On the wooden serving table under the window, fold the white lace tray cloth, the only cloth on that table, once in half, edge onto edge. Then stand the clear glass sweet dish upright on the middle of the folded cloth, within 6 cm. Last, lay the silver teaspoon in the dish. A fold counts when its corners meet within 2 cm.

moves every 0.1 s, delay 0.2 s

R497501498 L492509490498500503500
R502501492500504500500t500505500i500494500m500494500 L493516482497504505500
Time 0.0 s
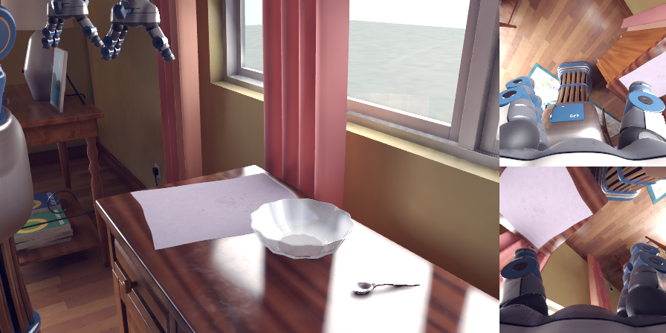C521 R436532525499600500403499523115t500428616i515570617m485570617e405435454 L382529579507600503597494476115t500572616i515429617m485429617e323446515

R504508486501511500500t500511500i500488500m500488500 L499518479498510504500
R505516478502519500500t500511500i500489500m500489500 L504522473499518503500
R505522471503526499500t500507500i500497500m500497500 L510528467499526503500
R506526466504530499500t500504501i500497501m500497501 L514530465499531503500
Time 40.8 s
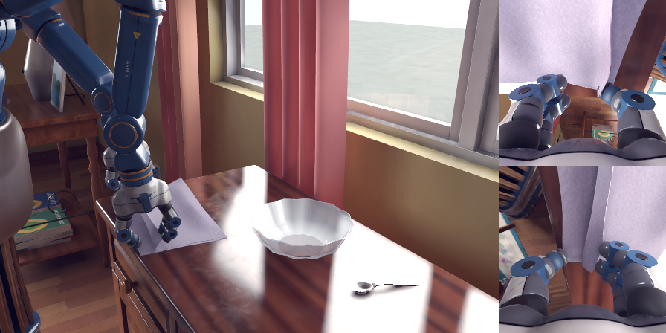C521 R451610458511599505590488542036t500470616i515529617m485528617e450480445 L428610521511599506416513448036t500530616i515471618m485471618e362504518

R505500496497507507500 L494500495498502505500
R505501495497507507500 L495500495498503506500
R504503494497508507500 L494500495498503507500
R502504493497508507500 L494500495497503506500
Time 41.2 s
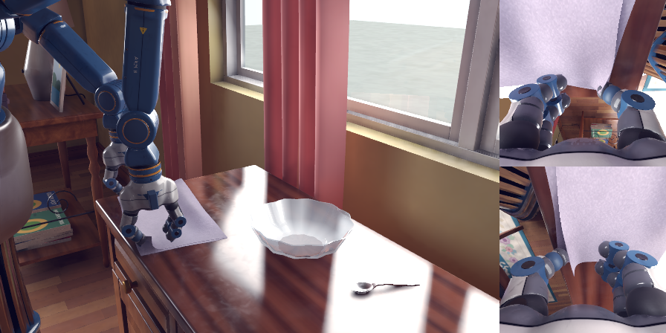C521 R453610460503600501593496537036t500470616i515529617m485528617e450478449 L427610520504600502413504450036t500530616i515471618m485471618e362507519

R500505495498508507500 L494500495497503506500
R500506497498507507500 L493500495497504506500
R500505499499505506500 L493500495498503505500
R500503500499504504500 L495500496499502504500
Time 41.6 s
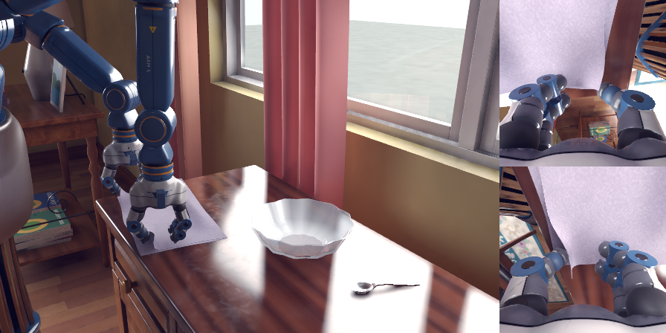C521 R455611461494600498596507527036t500470616i515529617m485528617e451479453 L425610519494600497411493455036t500530616i515471618m485471618e362511519

R499503498
R498503498500501502500
hold
hold
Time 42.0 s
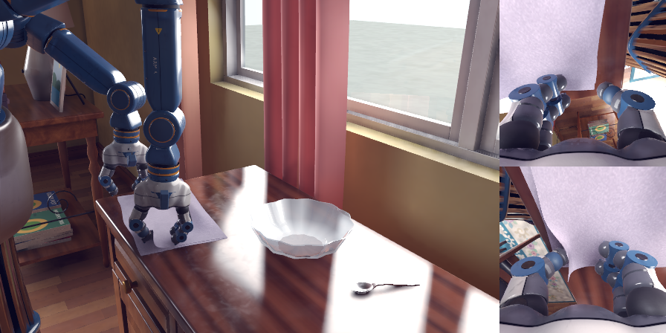C521 R455611462490599497597511523036t500470616i515529617m485528617e451480454 L424611518490599496411489457036t500530616i515471618m485471618e362513518

hold
hold
R498502496
R498503495
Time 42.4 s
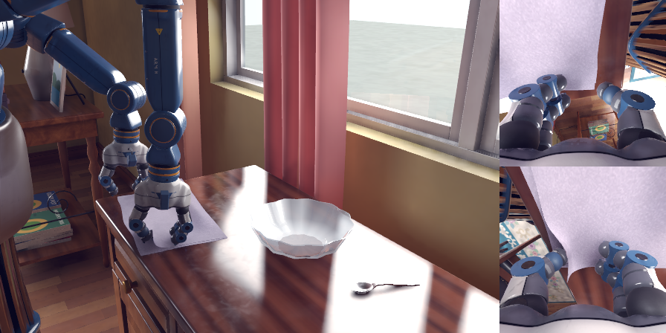C521 R455611462489599497597511523036t500470616i515529617m485528617e451480455 L424611518490599496411489457036t500530616i515471618m485471618e362513518

hold
hold
hold
R496500496t500498499i500502500m500502500 L498495498t500502500i500498500m500498500
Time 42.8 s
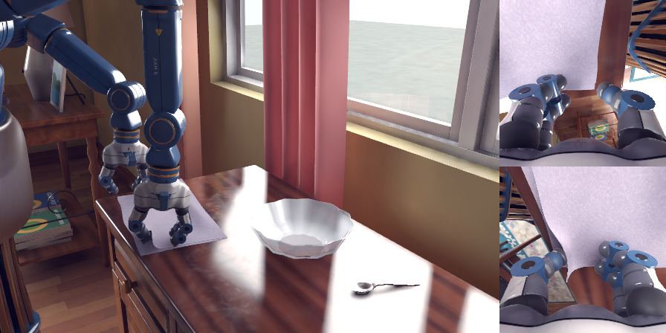C521 R455612461489599497597511524036t500470616i515529617m485528617e451480454 L424611518490599496411490457036t500530616i515471618m485471618e362513518

R492498492 L498491497
R489493489 L496486496
R488489488500501501500t500499500 L495483496
R490483487500502501500 L494477496
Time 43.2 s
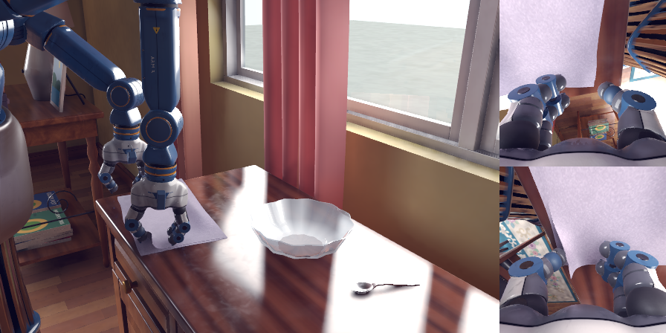C521 R453609459490599497597511524039t500468616i515530617m485530617e450478453 L424607518490599496411489457039t500532616i515470618m485470618e362509519

R492481486499503500500 L492472495
R498484484499505497500 L490469493502498496500e486486520
R505489480500506494500 L486468493504496493500
R509491475500508492500 L480465495505495491500
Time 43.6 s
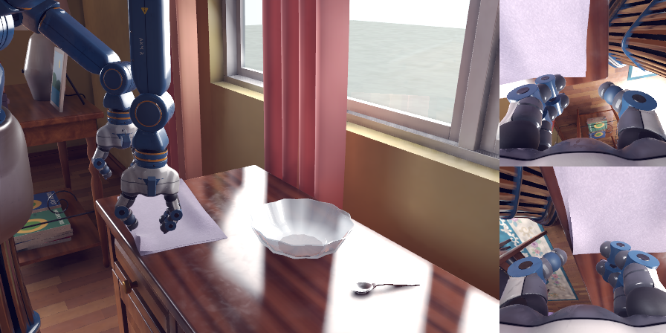C521 R451601458492600497597508523040t500468616i515530617m485530617e446470452 L421596517493600497411492455040t500532616i515469618m485470618e359498522

R511491470499510490500 L473464498505495490500
R512491468499511489500 L466469506504496492500
R512492467499511489500 L461475514503497495500
R514494466499510489500 L460482520
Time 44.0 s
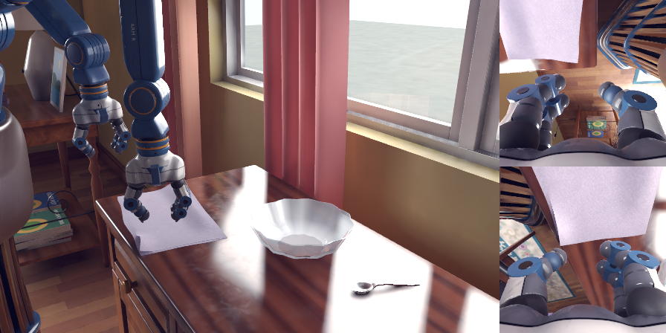C521 R458596458508600499598492518040t500468616i515531617m485530617e442465449 L410581517507600503414508449040t500532616i515469618m485470618e348475524

R515497467499510488500 L459488522e460496536
R516499471499509488500 L459490522501500500500e459500536
R518500476500507489500 L459490522e458501534
R521502483501505488500 L459490523501500500500e457502532
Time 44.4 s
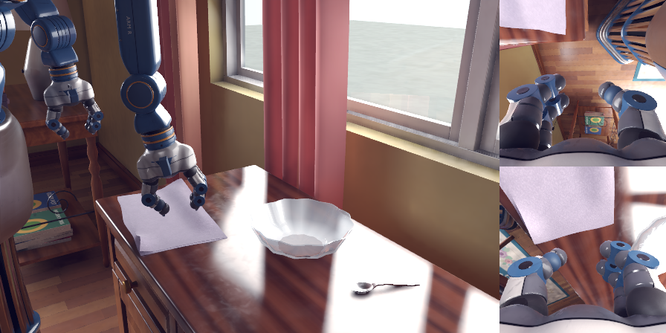C521 R468593459527596501596474513040t500468616i515531617m485530617e441463448 L392574528509599505415510448040t500532616i515469618m485470618e332463530

R523505488501504488500 L459490523501500499500e456504530
R525507494501502488500 L459490523e455506527
R526507498502503487500 L460490523501500500500e456507525
R526508497502503487500 L459490523502500500500e456509524
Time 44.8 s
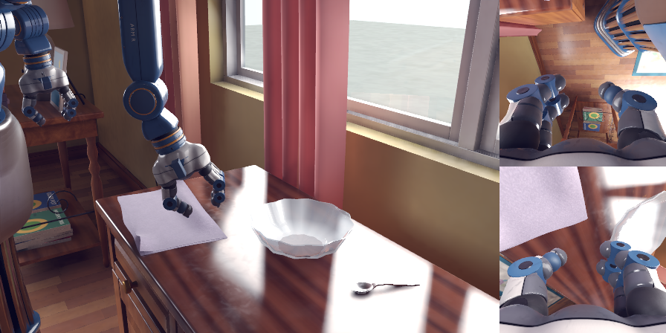C521 R479593459544590502590456508040t500468616i515531617m485530617e444468447 L374569539511599505415512448040t500532616i515469618m485470618e314456534

R526510498502502488500 L460490522
R523510498501502490500 L466492519501500500500
R519507498501502491500 L473494515
R514505498501502493500 L480496511501500500500
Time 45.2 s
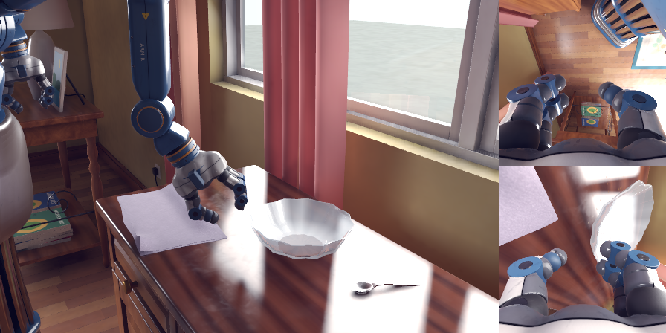C521 R489597459558581501581442503040t500468616i515531617m485530617e448475448 L357564549511599506415513448040t500532616i515469618m485470618e296451534

R510504497501501495500 L486498506
L493499502
hold
hold
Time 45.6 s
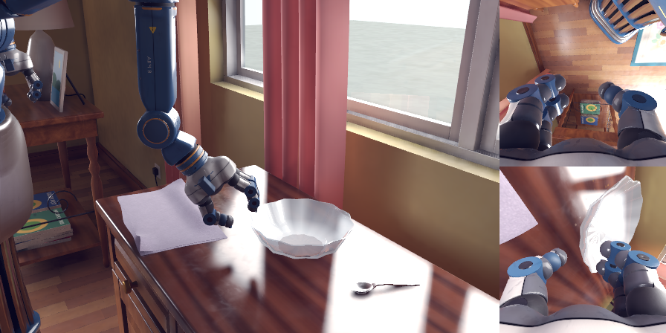C521 R494598459564577501577436500040t500468616i515531617m485530617e450479448 L351562553512599506415513449040t500532616i515469618m485470618e289450533

hold
hold
hold
R501501496 L501502497
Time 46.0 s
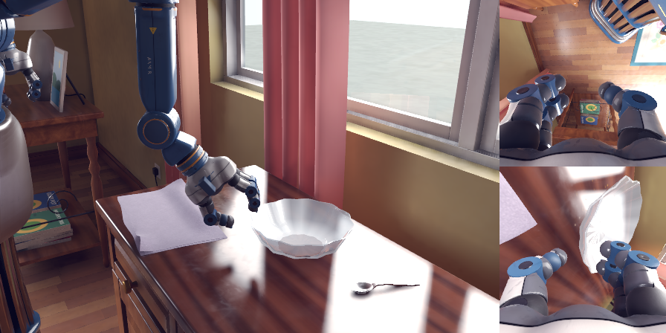C521 R494598459564577501577436501040t500468616i515531617m485530617e450479448 L351562553512599506415513448040t500532616i515469618m485470618e289450533

hold
R501501497
hold
hold
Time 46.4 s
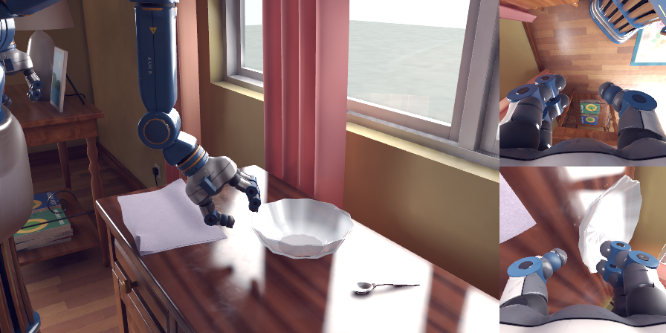C521 R494598459564577501577436501040t500468616i515531617m485530617e450479448 L351562553512599506415513448040t500532616i515469618m485470618e290450533

R503505497499501500500
R506510498
R509515499
R512517499
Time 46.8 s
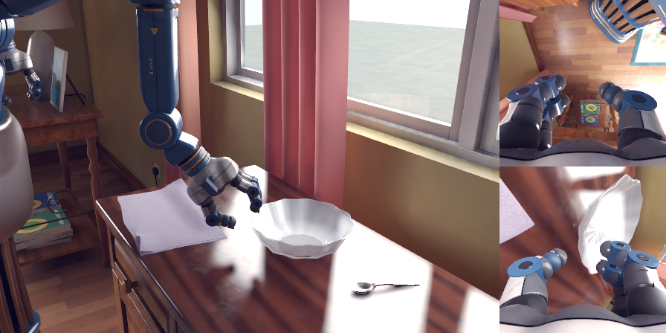C521 R496599459564577500577436500040t500468616i515531617m485530617e451481449 L351562553512599506415513448040t500532616i515469618m485470618e290450533

R511516498
R510514497
R507510497
R504507497
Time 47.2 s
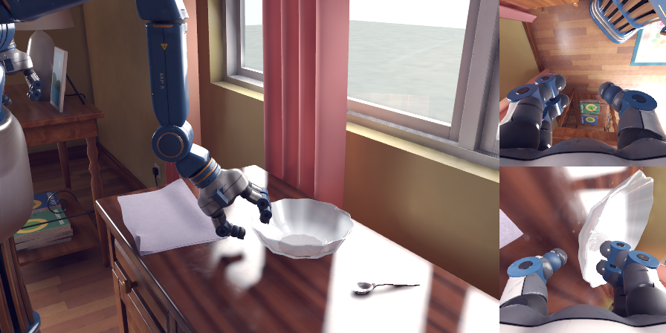C521 R501606460564577500577436500040t500468616i515531617m485530617e453487449 L351562553512599506415513448040t500532616i515469618m485470618e290450533

R502504497
hold
hold
Rt500502500i500498500m500498500
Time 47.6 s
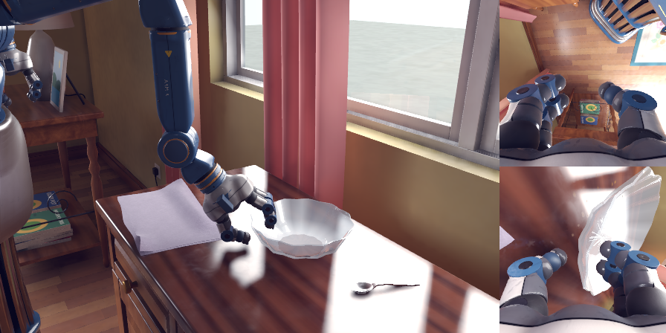C521 R502607460564577500577436500040t500468616i515531617m485530617e454489450 L351562553512599506415513448040t500532616i515469618m485470618e290450533

Rt500505500i500496500m500495500
Ri500496500
Rt500505500i500496500m500495500
Rt500505500i500496500m500495500
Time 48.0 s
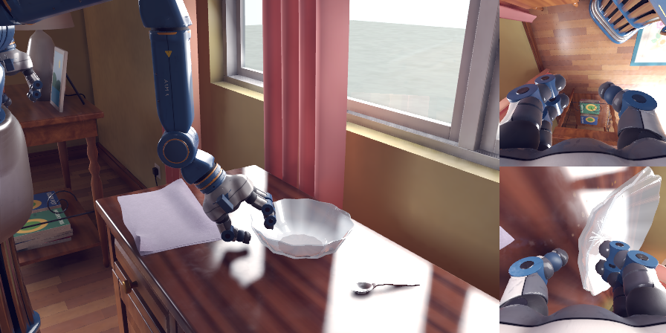C521 R502607460564577500577436500034t500471616i515528617m485527617e454489450 L351562553512599506415513448040t500532616i515469618m485470618e290450533

Rt500505500i500496500m500495500
Rt500505500i500496500m500495500
Rt500505500i500495500m500495500
Rt500505500i500495500m500495500
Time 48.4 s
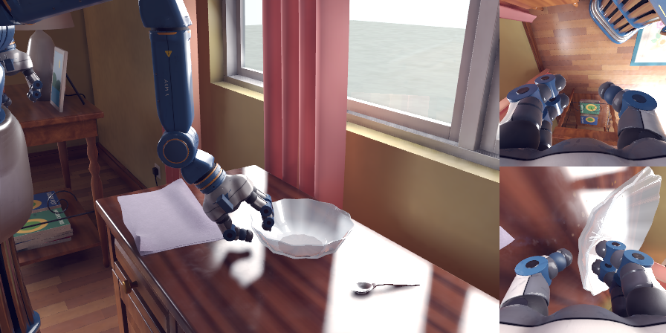C521 R502607460564577500577436500024t500476616i515524617m485522617e454489450 L351562553512599506415513448040t500532616i515469618m485470618e290450533

Rt500505500i500495500m500495500
Rt500505500i500495500m500495500
Rt500505500i500495500m500494500
Rt500505500i500495500m500493502
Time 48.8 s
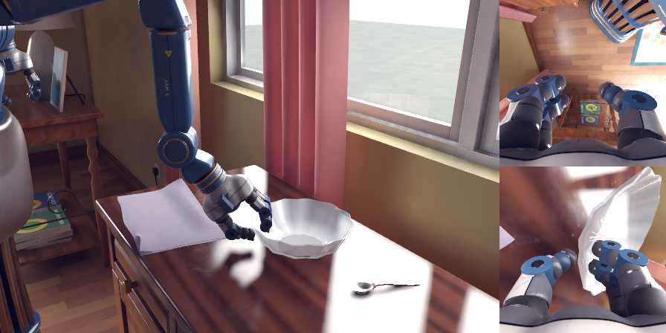C521 R502607460564577500577436500014t500482616i515519617m485517618e454489450 L351562553512599506415513448040t500532616i515469618m485470618e290450533

Rt500505500i500499500m500493502
Rt500505500m500492500
Rt500505500
Rt500502500i500498499m500497499
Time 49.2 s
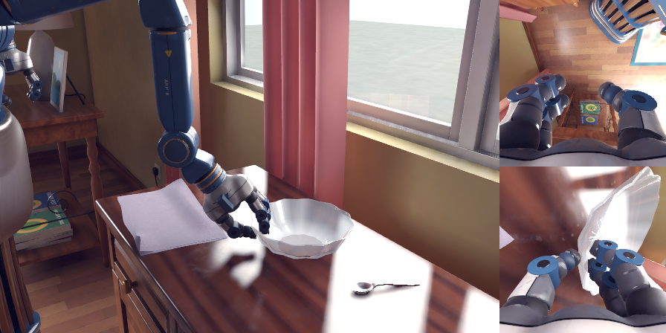C521 R502607460564577500577436500006t500487616i515517618m485513621e454489450 L351562553512599506415513448040t500532616i515469618m485470618e290450533

Rt500503497i500495498m500495497
Rt500508493i500491495m500490494
Rt500512490i500487493m500485491
hold
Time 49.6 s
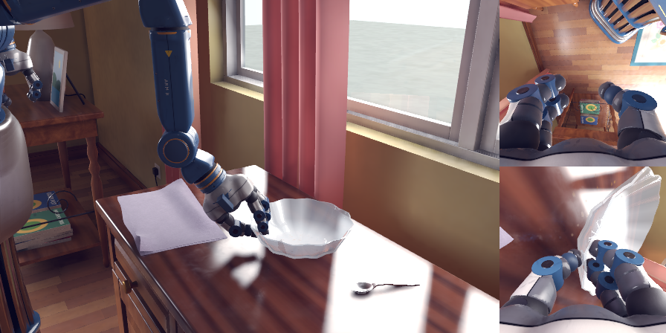C521 R502607460564577500577436501000t500490615i515515617m485510620e454489450 L351562553512599506415513448040t500532616i515469618m485470618e290450533

hold
R500496496500500498500
R499489496499500496500
R498480497499500494500
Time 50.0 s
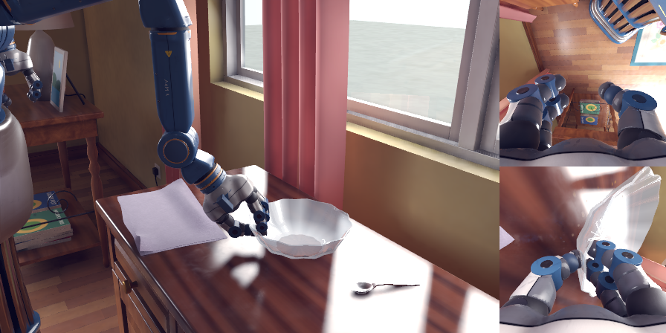C521 R502607460565576500576435500000t500491614i515514616m485509619e454488450 L351562553512599506415513448040t500532616i515469618m485470618e290450533

R495473500500500492500e496485524
R484469505500502490500e495483527
R473469511500504489500e495484533
R463480517500504493500
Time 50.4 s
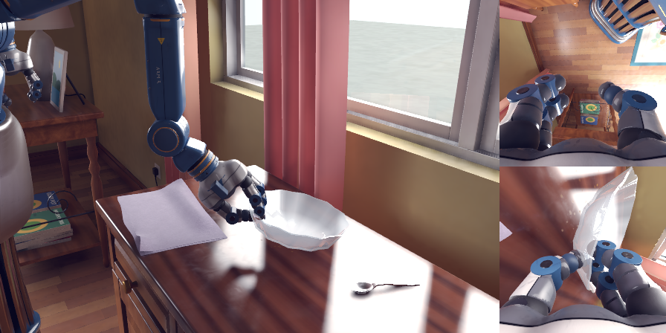C521 R498596462572569499569428500000t500491614i515515617m485510620e451481451 L351562553511599506415513448040t500532616i515469618m485470618e290450533

R458491520499505496500
R457498522499505498500
R456501522500505498500
R456502522500505498500
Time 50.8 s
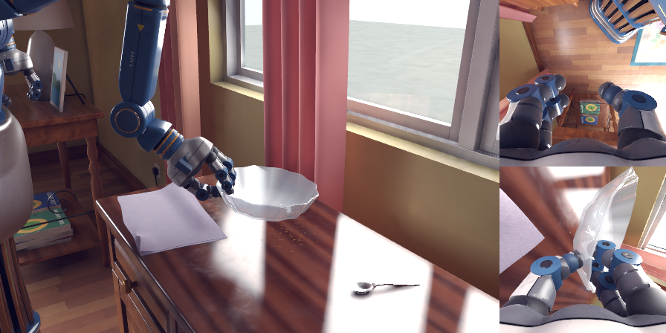C521 R481590471576565493565424495000t500491614i515515617m485510620e450478460 L351562553511599506415513448040t500532616i515469618m485470618e290450533

R455502521499506499500t500510493i500488492m500485491e502521547
R456502522499506499500
R456502521500505498500
R456502521500505498500
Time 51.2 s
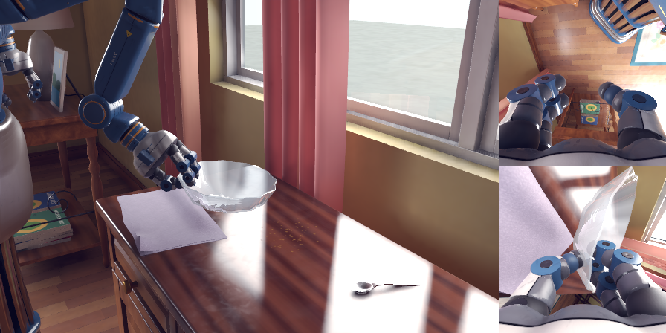C521 R461590482575565487564424489000t500491614i515514617m485510620e452485472 L351562553512599506415513448040t500532616i515469618m485470618e290450533

R455502522499505498500e490527554
R455503522499505498500
R457507520499505498500
R465513516500504498500
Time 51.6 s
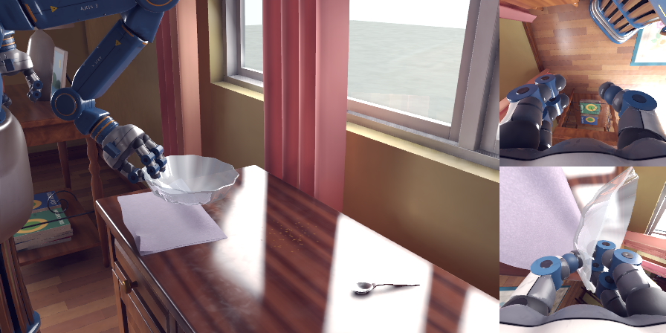C521 R441590493574565481563424484000t500491614i515514617m485510620e450496490 L351562553512599506415513448040t500532616i515469618m485470618e290450533

R476519511500504498500
R487519504
R495517500e493517513
R499510498
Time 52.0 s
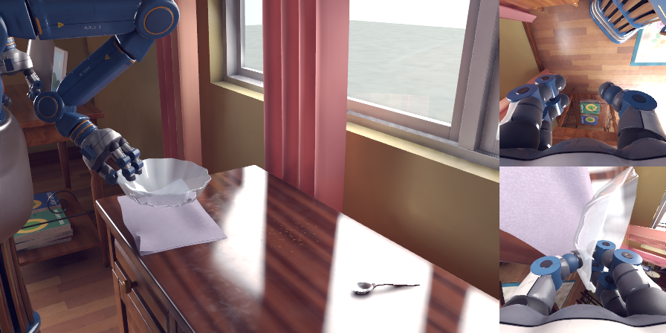C521 R430597499573565477562424481000t500491614i515514617m485510620e445508502 L351562553512599506415513448040t500532616i515469618m485470618e290450533

R500504497
Rt500509494
hold
hold
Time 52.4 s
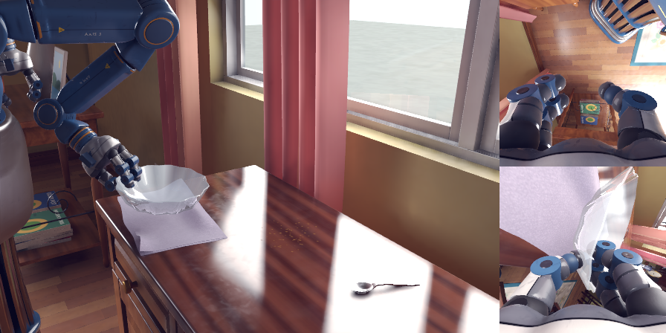C521 R430599499573565477562424481000t500491614i515514617m485510620e446511502 L351562553512599506415513448040t500532616i515469618m485470618e290450533

R500503498500499499500
R500505498500499500500
R500508497500500502500
R500510497501500503500
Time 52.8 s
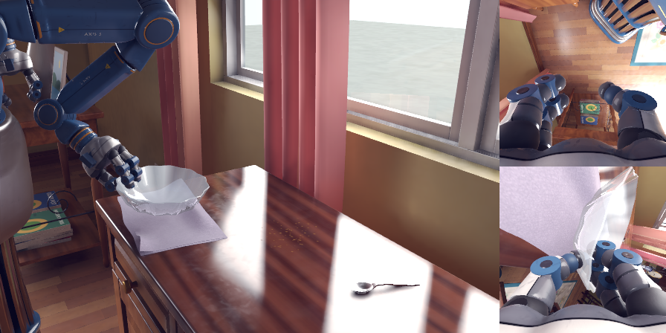C521 R430600499572566478563424481000t500491614i515514617m485510620e446511501 L351562553512599506415513448040t500532616i515469618m485470618e290450533

R500510498502500503500
R501510498501499503500
R501509498501499503500
R500508498501500502500
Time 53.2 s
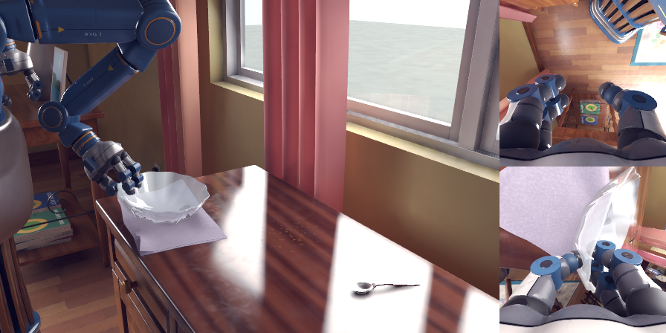C521 R430604499567571479568429479000t500491614i515514616m485509619e447511499 L351562553512599506415513448040t500532616i515469618m485470618e290450533

R500506497501500501500
R500505497500499501500
R500504497500499501500
hold
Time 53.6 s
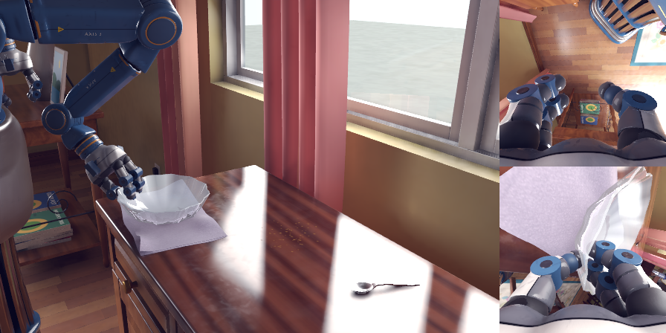C521 R431606500565573480570432478000t500491614i515513616m485509619e448511497 L351562553512599506415513448040t500532616i515469618m485470618e290450533

hold
hold
hold
hold
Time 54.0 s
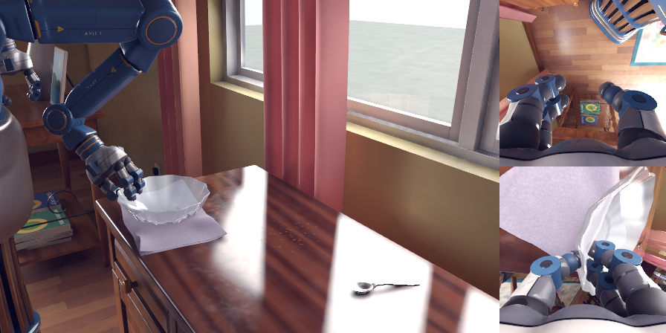C521 R431606500564574480571433478000t500491614i515513616m485509619e448511497 L351562553512599506415513448040t500532616i515469618m485470618e290450533

Rt500505497i500494497m501493496
Rt500500499i500499500m500499500
Rt500499500i500501500m500504499
Rt500499500i500502500m500503498
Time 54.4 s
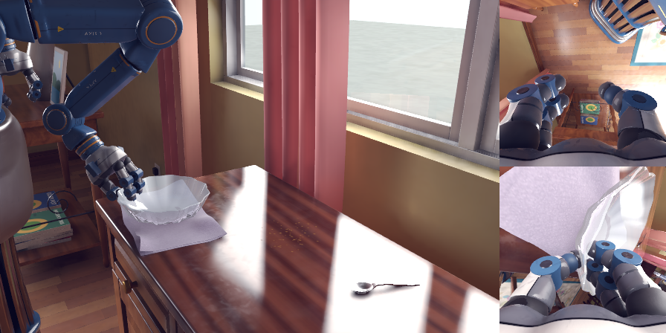C521 R430606500564574480571433478000t500490614i515514616m485510620e448511497 L351562553512599506415513448040t500532616i515469618m485470618e290450533

Rt500498499i500502499m500504498
Rt500497499i500503499m500504498
Rt500489500i500509500m500511499
Rt500483501i500514501
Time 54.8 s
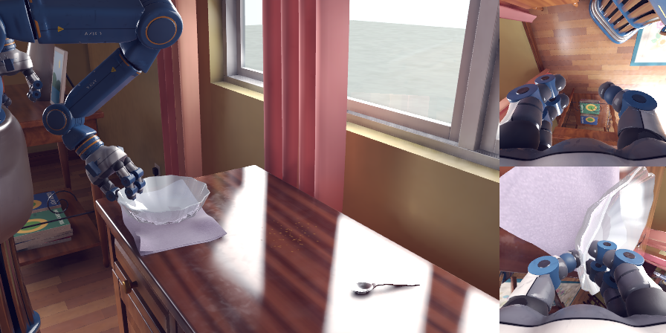C521 R430606500564574480571433478004t500487614i515516616m485513617e448511497 L351562553512599506415513448040t500532616i515469618m485470618e290450533

Rt500486502i500511502m500513501
Ri500506501
hold
hold
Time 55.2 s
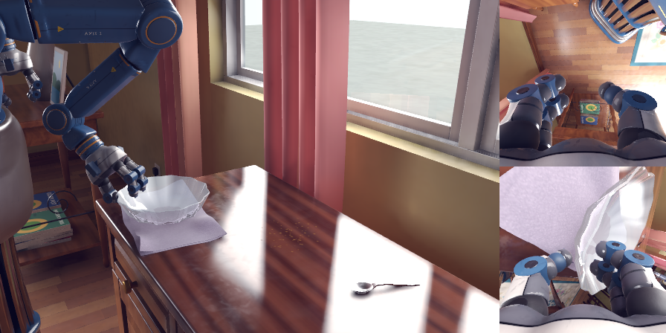C521 R430606500564574480571433478030t500473615i515527617m485524617e448511497 L351562553512599506415513448040t500532616i515469618m485470618e290450533

hold
hold
hold
hold
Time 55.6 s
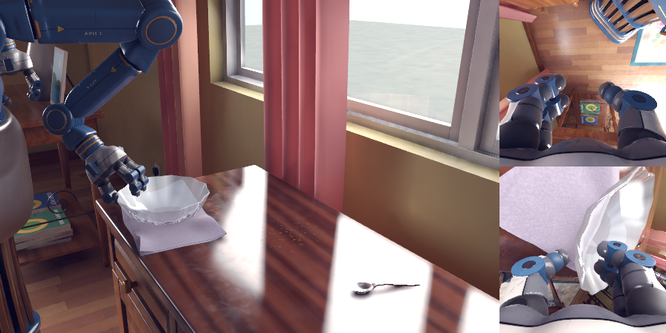C521 R430606500564574480571433478033t500472616i515527617m485527618e448511497 L351562553512599506415513448040t500532616i515469618m485470618e290450533

hold
hold
R498499498
R494495499
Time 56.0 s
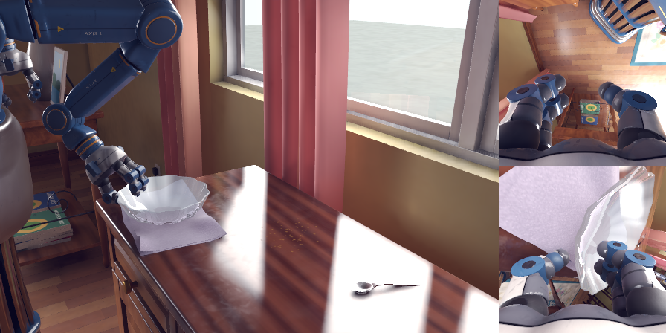C521 R430606500564574480571433478033t500472616i515527617m485527618e448511497 L351562553512599506415513448040t500532616i515469618m485470618e290450533

R489489500
R486484501e492490514
R486480501
R487477500
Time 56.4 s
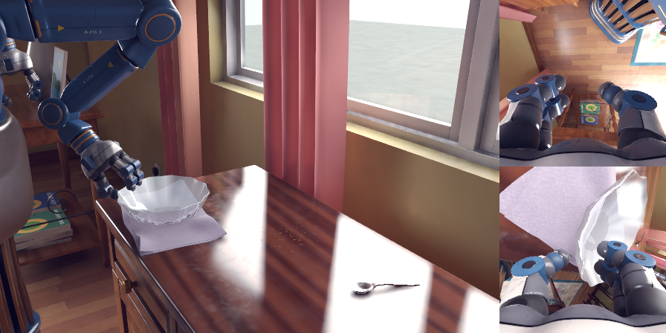C521 R426601501564574480571433478033t500472616i515527617m485527618e447508499 L351562553512599506415513448040t500532616i515469618m485470618e290450533

R489478500
R492482500499501500500
R495487500
R495491498e495491505
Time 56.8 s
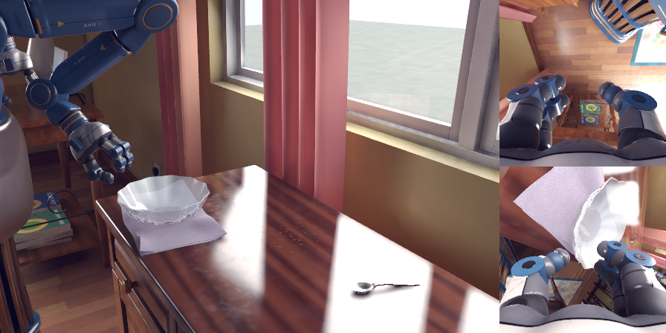C521 R422591503564574480571433478033t500472616i515527617m485527618e445501501 L351562553512599506415513448040t500532616i515469618m485470618e290450533

R495495495
R495499493498499500500
hold
R496501493499499500500
